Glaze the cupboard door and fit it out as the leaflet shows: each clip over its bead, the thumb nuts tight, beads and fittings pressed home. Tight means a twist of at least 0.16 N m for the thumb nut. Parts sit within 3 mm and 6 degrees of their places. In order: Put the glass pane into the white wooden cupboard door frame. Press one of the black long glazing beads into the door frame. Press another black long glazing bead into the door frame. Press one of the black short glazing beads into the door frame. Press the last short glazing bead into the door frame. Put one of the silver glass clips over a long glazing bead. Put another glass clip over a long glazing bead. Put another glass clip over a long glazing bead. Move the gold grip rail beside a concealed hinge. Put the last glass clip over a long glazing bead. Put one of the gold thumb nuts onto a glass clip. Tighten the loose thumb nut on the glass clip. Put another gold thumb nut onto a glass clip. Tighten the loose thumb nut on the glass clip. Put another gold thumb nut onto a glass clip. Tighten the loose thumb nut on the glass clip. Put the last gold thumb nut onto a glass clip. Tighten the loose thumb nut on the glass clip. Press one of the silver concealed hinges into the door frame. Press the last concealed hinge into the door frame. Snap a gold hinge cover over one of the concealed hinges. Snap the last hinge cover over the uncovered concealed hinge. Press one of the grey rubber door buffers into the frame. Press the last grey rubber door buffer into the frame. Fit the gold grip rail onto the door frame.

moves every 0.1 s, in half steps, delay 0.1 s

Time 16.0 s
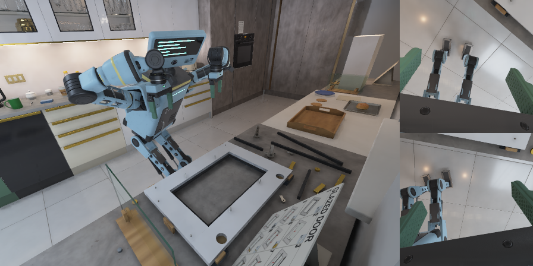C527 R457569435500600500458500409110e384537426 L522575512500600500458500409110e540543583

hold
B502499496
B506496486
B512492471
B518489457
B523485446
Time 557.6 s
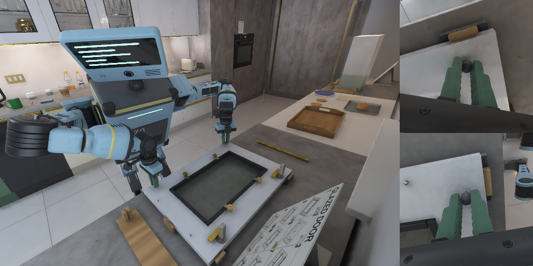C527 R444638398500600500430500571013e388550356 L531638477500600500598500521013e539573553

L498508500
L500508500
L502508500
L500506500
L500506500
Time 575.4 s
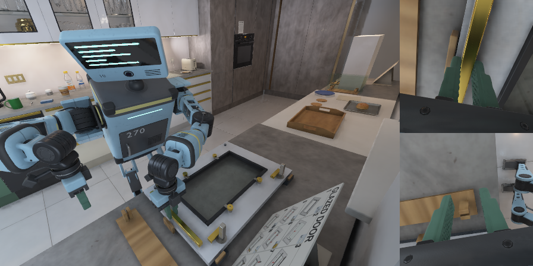C527 R401613355500600500430500571034e324558364 L467639361500600500574500567015e498584432

hold
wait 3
L498502500
L498504500
L498506500
L500506500
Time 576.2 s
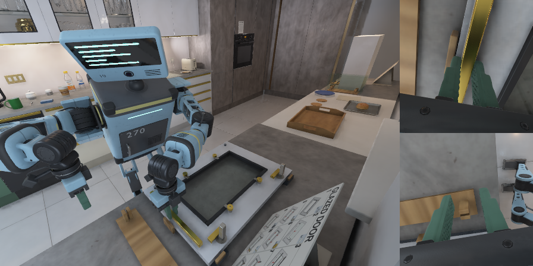C527 R401613355500600500430500571034e324558364 L467639361500600500574500568015e498584432

L500506500
L498506500500500500500
L498508500
L498510500
L498510502
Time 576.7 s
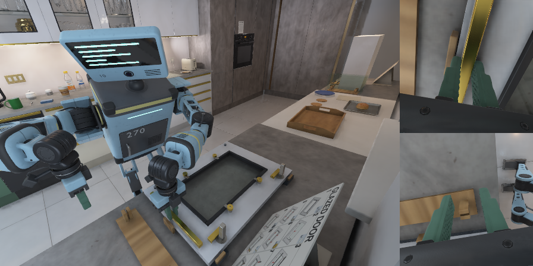C527 R401613355500600500430500571034e324558364 L467640361500600500574500568015e498584432

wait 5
L498514500
L500518500
L500520500
L500524500
hold
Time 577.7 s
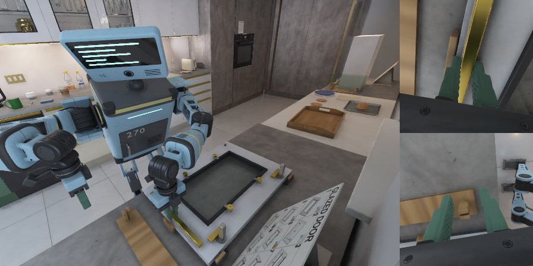C527 R401613355500600500430500571034e324558364 L467640361500600500574500568015e498584432

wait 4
L500518500
L500512500
L500506500
L498504500502500500521
L498502500
hold
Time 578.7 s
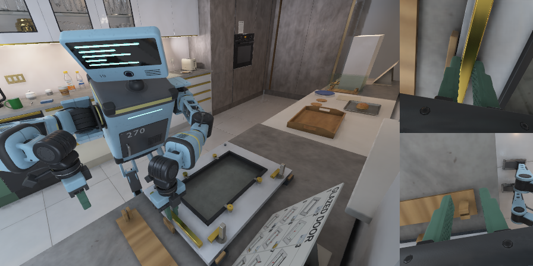C527 R401613355500600500430500571034e324558364 L467640361500600500574500568024e498584432

hold
hold
hold
L500476500
L502448504500500500540
L513424513498502500540
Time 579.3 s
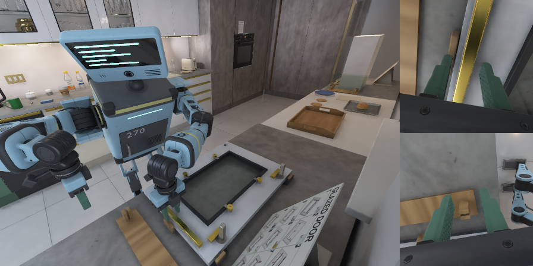C527 R401613355500600500430500571034e324558364 L467637361500600501574499568038e498583431

L526418524500502500540
L545420537500502500540
L557434546500502500536
L566446551502504502500
L570454551502504502500
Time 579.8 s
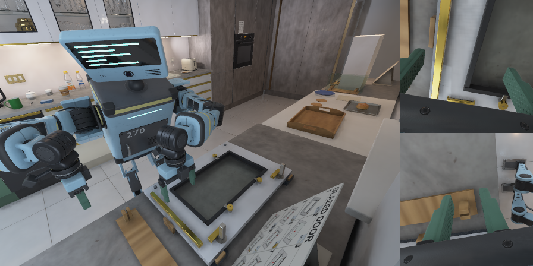C527 R401613355500600500430500571034e324558364 L477617370500600500575500566109e511574437

L574456553500504500500e568472551
L572458553e564464556
L572458553502504500500e558464558
L574460555502504500500e555460562
L572458555502504500500e549460565
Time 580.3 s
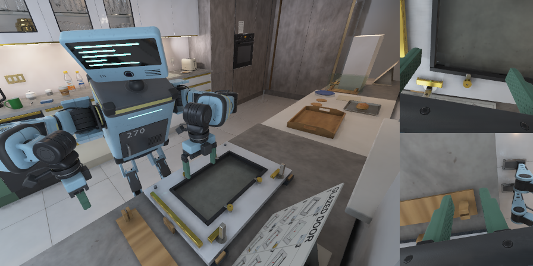C527 R401613355500600500430500571034e324558364 L497605385500600500578500563110e528566451

L572458557e545472565
L564464552500502500500e538472559
L555468542500504500500e528470554
L540474531e519478541
L528482522
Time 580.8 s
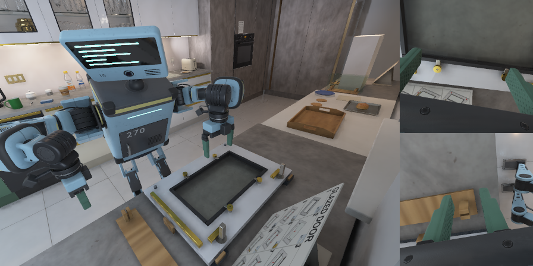C527 R401613355500600500430500571034e324558364 L514595398500600500579500561110e539557468

L519490515
L513496507
L504498504
hold
L500500500
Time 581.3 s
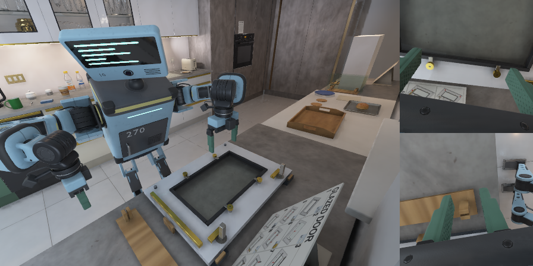C527 R401613355500600500430500571034e324557364 L518593401500600500579500561110e541556472

hold
hold
hold
hold
hold
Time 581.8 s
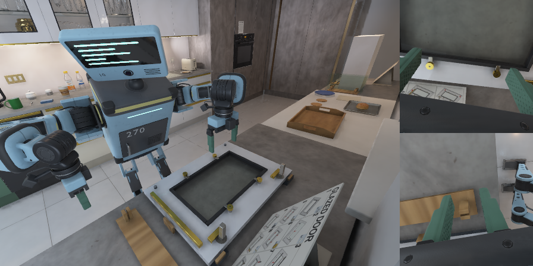C527 R401613355500600500430500571034e324557364 L518593401500600500579500561110e541556472

hold
hold
hold
hold
hold
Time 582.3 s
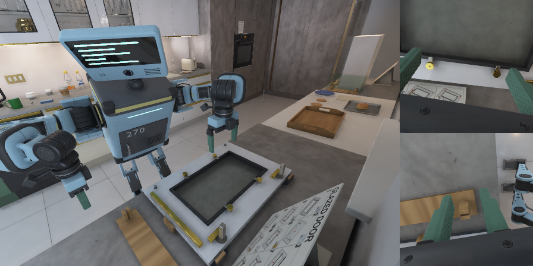C527 R401613355500600500430500571034e324557364 L518593401500600500579500561110e541556472

done
